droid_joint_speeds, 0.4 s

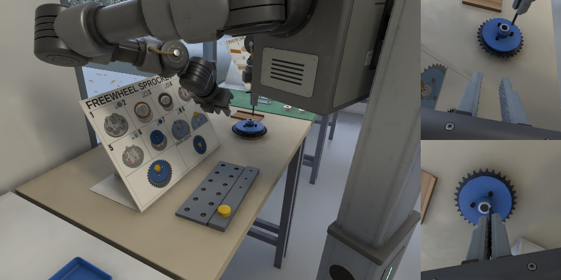R joints 100 16 -119 124 -63 -6 -49, 401 -136 1016, 0 0 -100, -89 46 0, 5. L joints 79 35 -113 136 -23 -39 -91, 374 38 1030, 24 -66 -71, -94 -34 0, 24. Torso joints 874. Base. Camera -264 600 1358, 70 -56 -45, -63 -78 0

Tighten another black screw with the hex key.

[0.03, 0.01, -0.09, 0.05, 0.09, -0.04, -2.00, 1.00, -0.02, 0.00, 0.00, -0.01, 0.01, 0.00, -0.03, 0.78, 0.006, 0.000, 0.000, 0.000]
